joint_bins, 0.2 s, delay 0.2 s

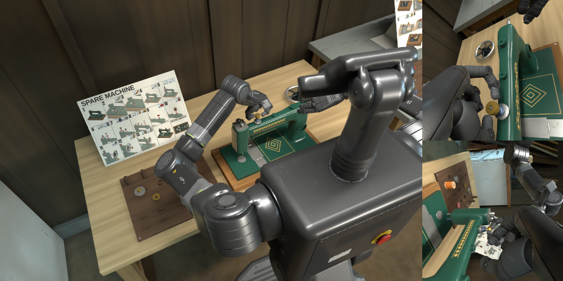R joints 8 62 -7 122 -74 53 85, 400 -213 280, 66 32 -68, -27 94 19, 10, tips 15 29 124, 15 64 125, 6 43 75, -10 40 66, -22 39 59. L joints 61 13 -59 91 58 -74 3, 472 -73 238, 0 0 -100, -47 88 0, 5, tips 5 -32 107, 30 -61 108, 7 -44 70, -10 -41 63, -22 -40 56. Torso joints 371. Base. Camera -245 318 1036, 64 -18 -75, -36 -93 -8

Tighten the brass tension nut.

128 128 128 128 128 128 128 27 128 128 128 128 128 128 128 128 128 128 128 128 128 128 128 128 128 128 128 128 128 128 29 131 128 128 125 129 129 128 128 128 128 128 128 128 128 128 128 128 128 128
